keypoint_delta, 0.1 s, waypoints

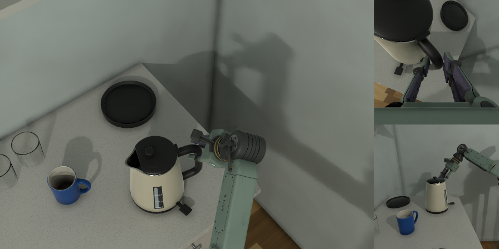R 41 1127 694, -41 79 45, 39 -29 87, 31. Camera 1306, 1 82 57, 100 -1 0

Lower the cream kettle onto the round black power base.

R544519506431457464443467500
